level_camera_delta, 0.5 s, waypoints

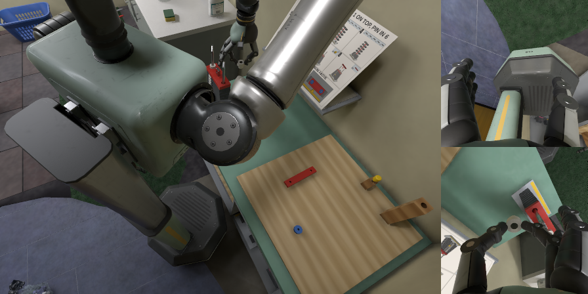R 88 517 688, 1 100 0, -99 1 12, 21, tips 0 -21 144, 23 77 145, 0 18 146, -23 78 145. L -520 1230 498, 0 98 -21, 75 13 65, 126, tips 0 76 145, 23 -74 147, 0 -74 147, -23 -74 147. Base. Camera 1701, 2 86 51, 100 -2 0

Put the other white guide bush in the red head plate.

R443484561500500500486t500510497i500500500m500486495r500500500 L500500500500500500500 B500500500
